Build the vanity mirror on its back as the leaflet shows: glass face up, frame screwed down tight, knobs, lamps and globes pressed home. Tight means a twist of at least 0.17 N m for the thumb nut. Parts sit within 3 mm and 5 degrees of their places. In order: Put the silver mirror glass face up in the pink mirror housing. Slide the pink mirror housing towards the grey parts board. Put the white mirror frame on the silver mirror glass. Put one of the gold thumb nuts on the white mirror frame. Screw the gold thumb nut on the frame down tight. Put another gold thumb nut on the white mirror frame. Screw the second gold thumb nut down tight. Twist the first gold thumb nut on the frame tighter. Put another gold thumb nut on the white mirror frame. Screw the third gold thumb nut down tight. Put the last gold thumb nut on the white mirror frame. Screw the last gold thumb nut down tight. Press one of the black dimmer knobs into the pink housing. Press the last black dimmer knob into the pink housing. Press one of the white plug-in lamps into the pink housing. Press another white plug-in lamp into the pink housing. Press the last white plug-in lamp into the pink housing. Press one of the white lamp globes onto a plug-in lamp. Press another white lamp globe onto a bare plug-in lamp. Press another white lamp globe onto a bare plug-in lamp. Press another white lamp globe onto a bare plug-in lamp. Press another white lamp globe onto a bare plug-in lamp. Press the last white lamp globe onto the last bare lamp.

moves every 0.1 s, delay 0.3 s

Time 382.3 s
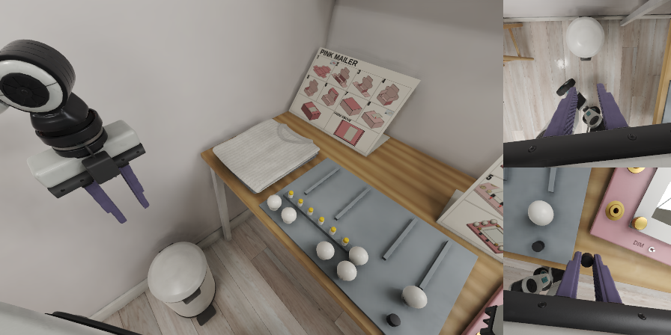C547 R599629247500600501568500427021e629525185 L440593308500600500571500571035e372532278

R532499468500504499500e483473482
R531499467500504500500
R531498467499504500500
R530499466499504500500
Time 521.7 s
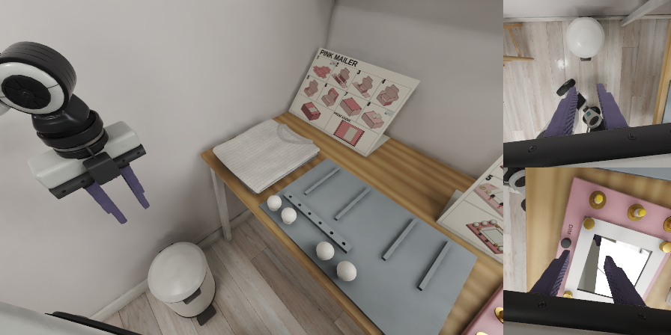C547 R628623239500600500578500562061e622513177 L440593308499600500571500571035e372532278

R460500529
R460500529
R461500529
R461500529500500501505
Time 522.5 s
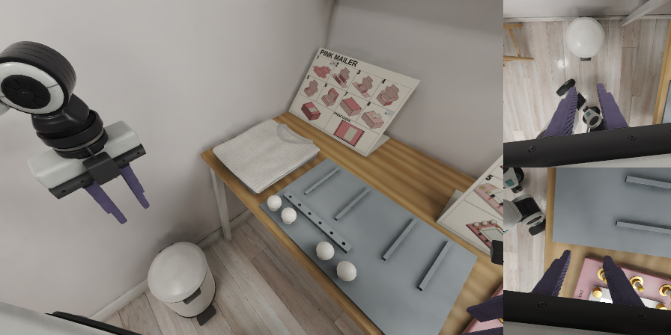C547 R593623265499600500579500562058e632546201 L440593308499600500571500571035e372532278

R460500529
R460500528
R460500528
R462503527e476514542
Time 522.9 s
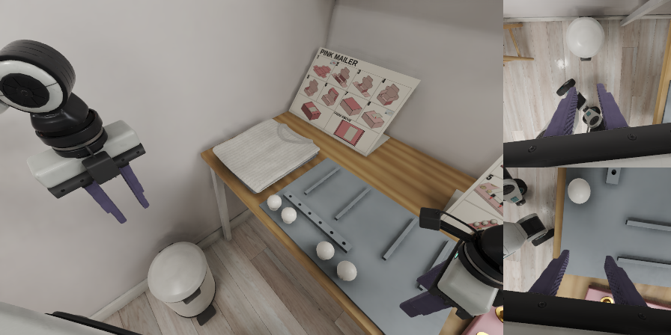C547 R578623276499600500579501562063e629560217 L440593308499600500571500571035e372532278

R466507524e479505536
R476513517e485504523
R489520508
R498521502
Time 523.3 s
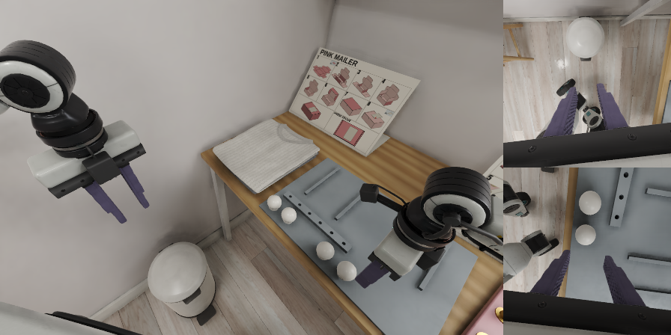C547 R559625290500600500579500562060e616571243 L440593308499600500571500571035e372532278

R500518500
R500515500
R500516499
R500514500
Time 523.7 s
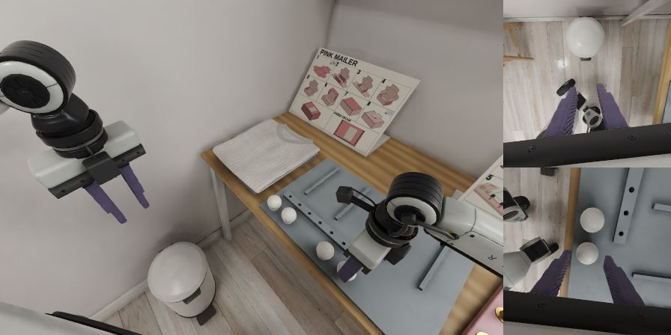C547 R556633292500600500579500562060e614573244 L440593308499600500571500571035e372532278

R500510500
R499506500
hold
hold
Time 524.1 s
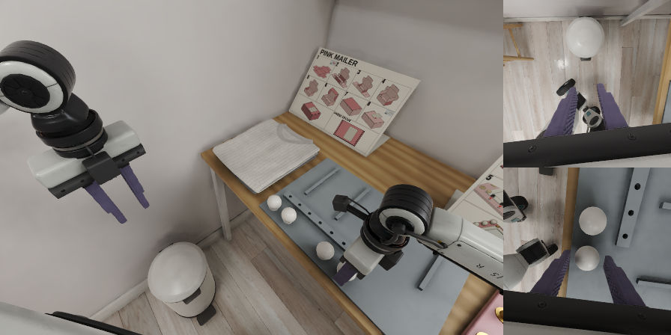C547 R556639292499600500579500562060e613575243 L440593308499600500571500571035e372532278

hold
R501501500500500500496
R501502501500500500492
R500503501
R499503500
hold
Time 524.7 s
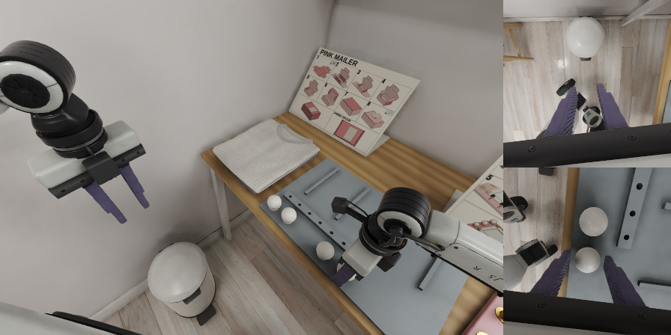C547 R556640292499600500578500562060e613576242 L440593308499600500571500571035e372532278

hold
R500500500500500500496
hold
R500500500500500500496
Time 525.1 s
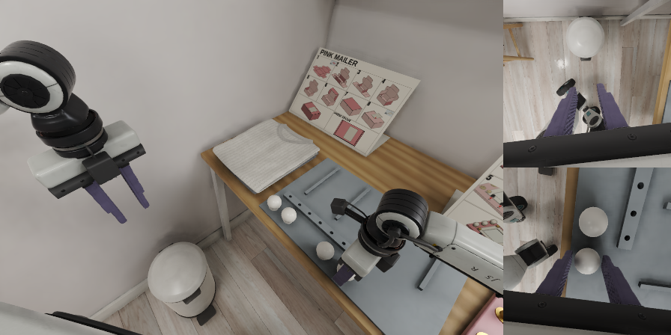C547 R556641292499600500579501562052e613576242 L440593308499600500571500571035e372532278

hold
R500500501500500500460
R500500501500500500460
R500500500500500500490
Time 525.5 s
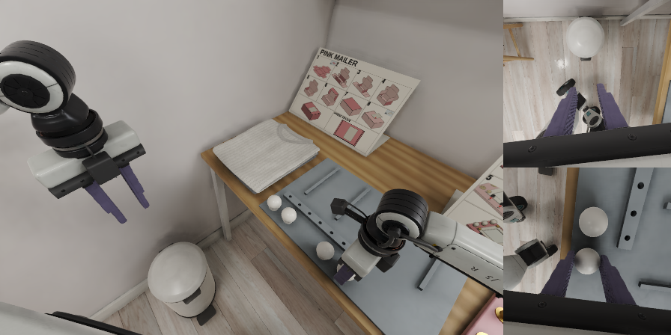C547 R556641292499600500579501562044e613576242 L440593308499600500571500571035e372532278

R500500500500500500490
R500500500500500500490
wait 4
R500494499
R500487499
R501480500
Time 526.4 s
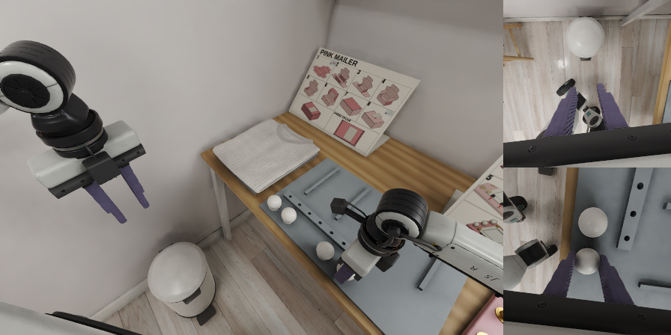C547 R556641292499600500579501562041e613576242 L440593308499600500571500571035e372532278

R501475500
R501472499
R503473497
R513478490
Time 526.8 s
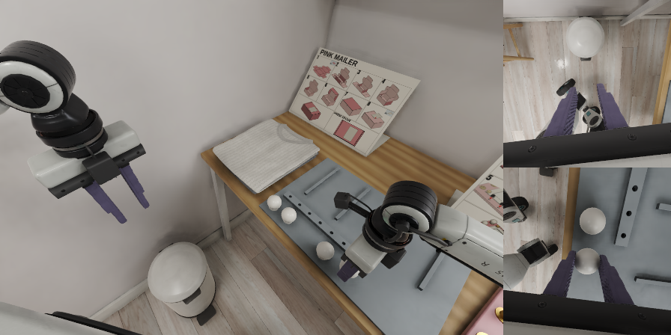C547 R556634292499600500579500562041e614574243 L440593308499600500571500571035e372532278

R524484481
R532492475500500500500
R537498471
R539501470
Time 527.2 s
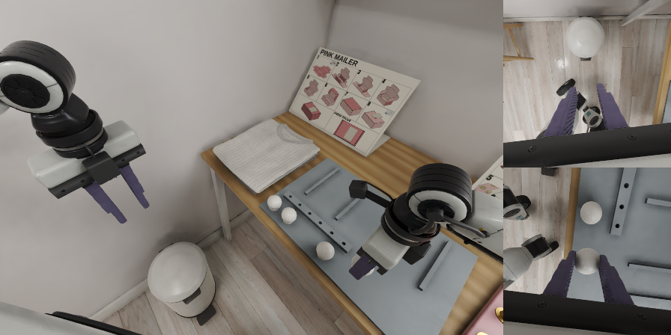C547 R562622287499600501579500562041e619568239 L440593308500600500571500571035e372532277

R539501469
R539500469
R540499469
R540500470
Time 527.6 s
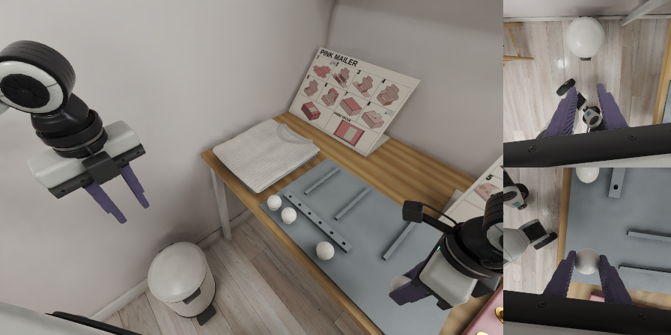C547 R577622276499600501579500562041e627561224 L440593308500600500571500571035e372532278

R540499470
R540499469
R539500469
R537500467
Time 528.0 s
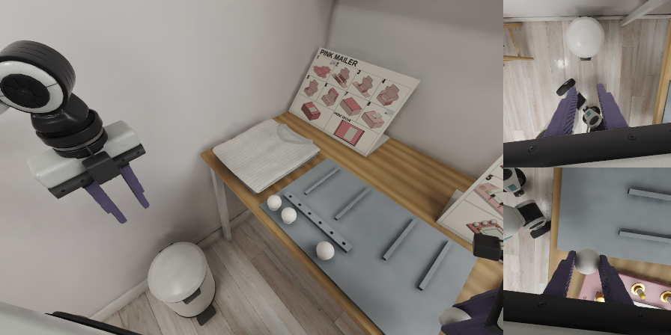C547 R596622260499600500578500562041e632539195 L440593308500600500571500571035e372532278

R535499465e482460468
R533499463e480466471
R532500462
R532500462
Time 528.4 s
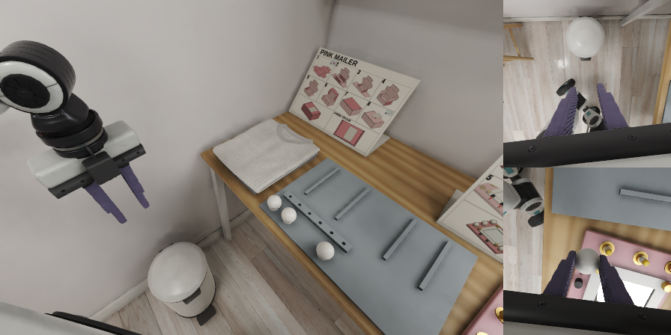C547 R613622245499600500578500562041e625519180 L440593308500600500571500571035e372532278

R532500462
R531500462
R531500462
R532500462
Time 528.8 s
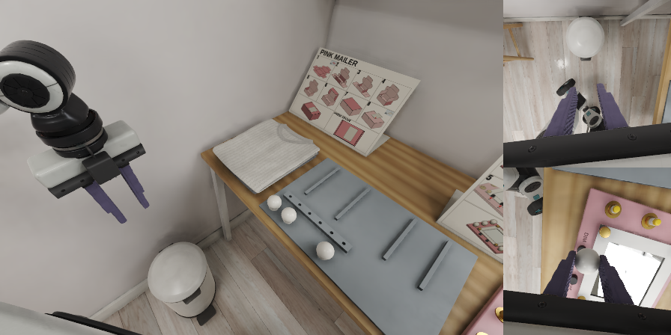C547 R625622230499600501579500562041e618509172 L440593308500600500571500571035e372532278

R532500462e489499486
R532500462
R531501462
R528503465
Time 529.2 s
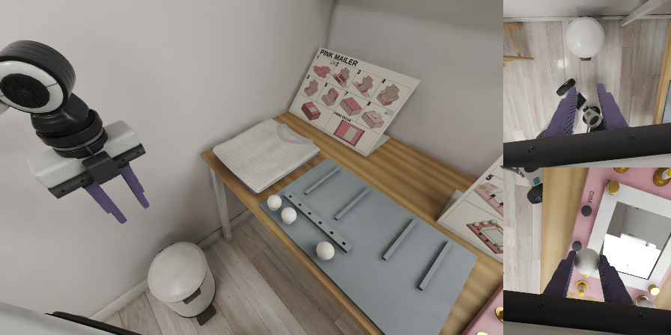C547 R641622211499600501579500562041e610504164 L440593308500600500571500571035e372532278

R524505471
R515508483
R505510494
R501506499
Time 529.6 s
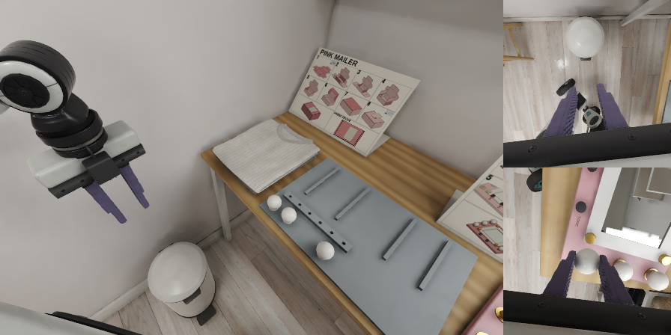C547 R653623196499600501579500562041e608506160 L440593308500600500571500571035e372532278

hold
R500500500
hold
hold
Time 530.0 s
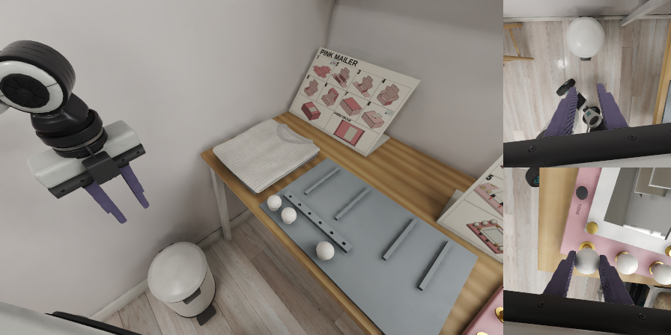C547 R654626194500600500579500562041e610508161 L440593308500600500571500571035e372532278

R500503500
R500506500
R500509500
R500510500
R500511500
R500511500
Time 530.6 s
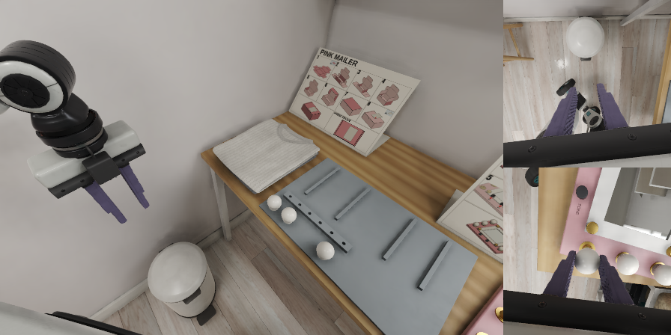C547 R654627194499600500578500562041e610508161 L440593308499600500571500571035e372532278

R500510500
R500508501
R500506501
R500505500
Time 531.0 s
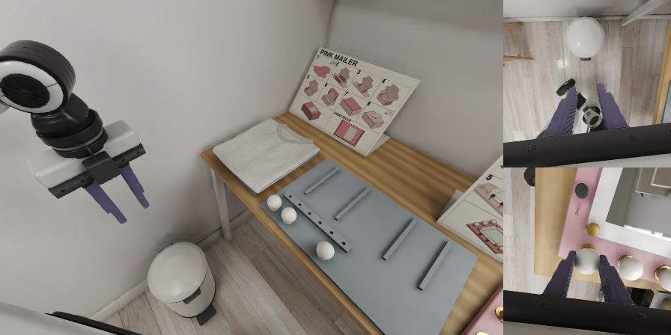C547 R654632194499600500579500562041e612510163 L440593308500600500571500571035e372532278

R500504499
hold
R500501500
hold
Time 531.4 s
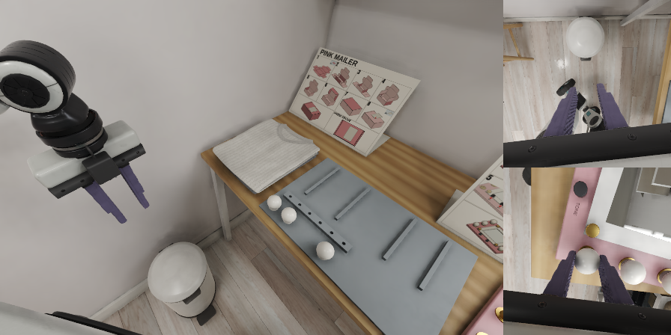C547 R654635194500600500579500562041e614512164 L440593308499600500571500571035e372532278

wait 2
R500501500
R500502500
R500503501
R500504500
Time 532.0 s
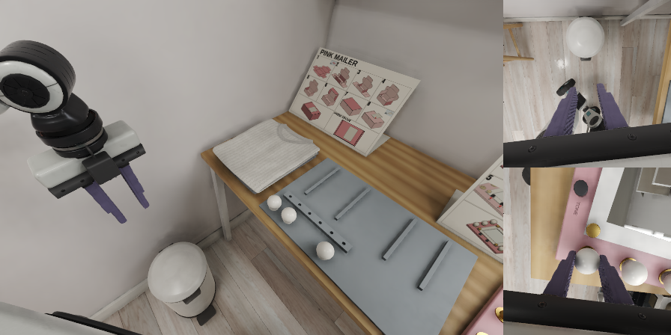C547 R654636194500600500579500562041e614512164 L440593308499600500571500571035e372532278

R500505500
R500506500
R500506501
R500507500
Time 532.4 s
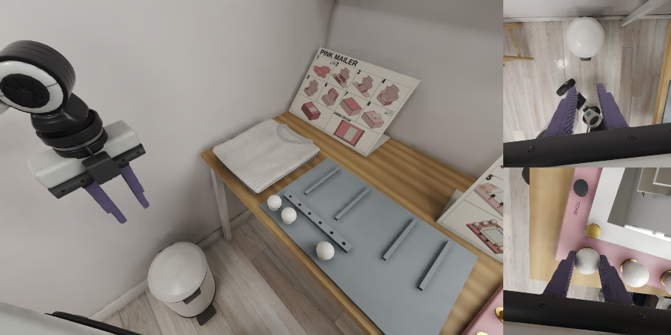C547 R654637194499600500579500562041e615513165 L440593308500600500571500571035e372532278

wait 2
R500506500
R500504500e499503497
R500503500
R500501500
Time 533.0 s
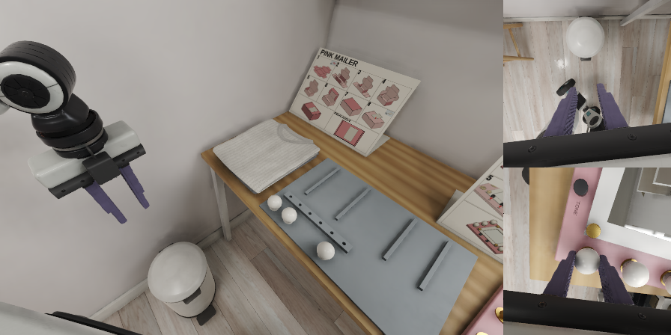C547 R655637194499600500579500562041e616513165 L440593308500600500571500571035e372532278

hold
R500500500
hold
R500499500
hold
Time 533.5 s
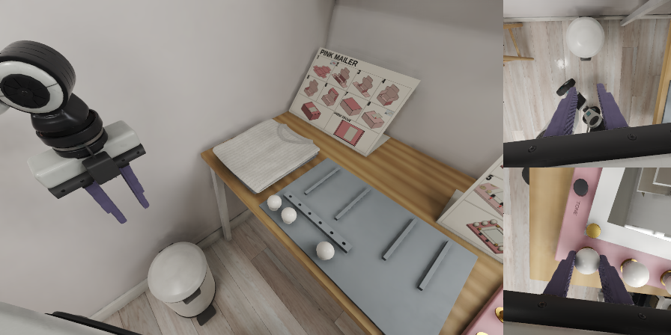C547 R654637194499600500579500562041e614513164 L440593308499600500571500571035e372532278

hold
R500499500500500500515
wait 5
R500497500
R500491501
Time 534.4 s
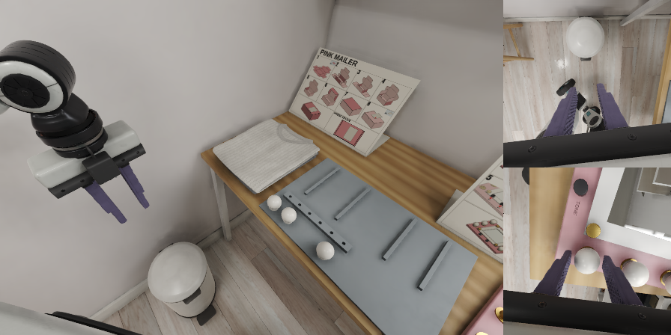C547 R654637194499600500579500562056e614513164 L440593308500600500571500571035e372532278

R500484500
R500478500
R496475503
R492475508
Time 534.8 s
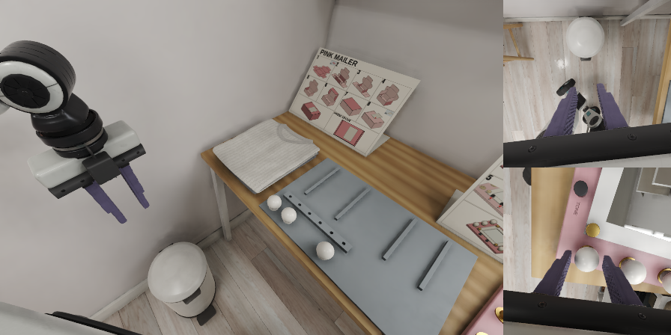C547 R654634194499600500579500562056e614512163 L440593308499600500571500571035e372532278

R483482517500500500504
R473492528
R467499534e503494507
R465501535
